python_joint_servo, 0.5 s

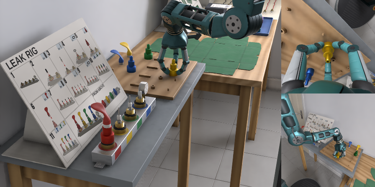R joints 39 1 91 -34 -71 -119, 312 -261 20, 0 0 -100, 9 100 0, 29, tips 0 -21 152, 19 11 152, -21 12 152. Torso joints 842. Base. Camera 262 1167 605, 11 -90 -43, -99 -12 0
arm.servo_j([0.677, 0.022, 1.596, -0.594, -1.245, -2.076])
arm.gripper.move(0.029)
arm.move_thumb(0.000, -0.021, 0.152)
arm.move_index(0.019, 0.011, 0.152)
arm.move_middle(-0.021, 0.012, 0.152)
torso.move(0.842)
base.move(0.000, 0.000, 0.000)

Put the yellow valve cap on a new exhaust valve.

arm.servo_j([0.675, 0.017, 1.696, -0.578, -1.322, -2.132])
arm.gripper.move(0.014)
arm.move_thumb(0.000, -0.006, 0.146)
arm.move_index(0.002, 0.001, 0.143)
arm.move_middle(-0.004, 0.002, 0.143)
